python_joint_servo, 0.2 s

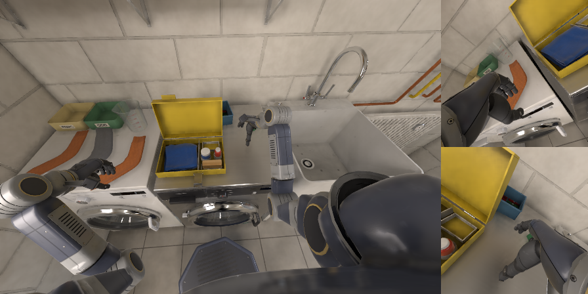R joints 26 28 -12 100 19 -89 2, 539 -273 87, 5 18 -98, 99 -11 3, 96, tips 15 -12 123, 23 106 124, 6 106 125, -10 40 66, -21 39 60. L joints 21 20 5 118 23 -101 -25, 454 290 114, 9 -2 -100, -98 18 -9, 36, tips 15 -21 124, 21 -72 125, 4 -72 125, -12 -73 122, -28 -75 109. Torso joints 592. Base. Head -17 51. Camera 106 -22 597, 60 -18 -78, -29 -96 0
right.servo_j([0.462, 0.494, -0.210, 1.738, 0.329, -1.548, 0.031])
right.gripper.move(0.096)
right.move_thumb(0.015, -0.012, 0.123)
right.move_index(0.023, 0.106, 0.124)
right.move_middle(0.006, 0.106, 0.125)
right.move_ring(-0.010, 0.040, 0.066)
right.move_little(-0.021, 0.039, 0.060)
left.servo_j([0.375, 0.356, 0.090, 2.053, 0.397, -1.766, -0.442])
left.gripper.move(0.036)
left.move_thumb(0.015, -0.021, 0.124)
left.move_index(0.021, -0.072, 0.125)
left.move_middle(0.004, -0.072, 0.125)
left.move_ring(-0.012, -0.073, 0.122)
left.move_little(-0.028, -0.075, 0.109)
torso.move(0.592)
base.move(0.000, 0.000, 0.000)
head.move(-0.297, 0.893)

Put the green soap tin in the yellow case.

right.servo_j([0.435, 0.560, -0.213, 1.660, 0.204, -1.531, 0.157])
right.move_ring(-0.010, 0.041, 0.066)
left.move_ring(-0.012, -0.072, 0.122)
left.move_little(-0.028, -0.074, 0.110)
head.move(-0.299, 0.893)
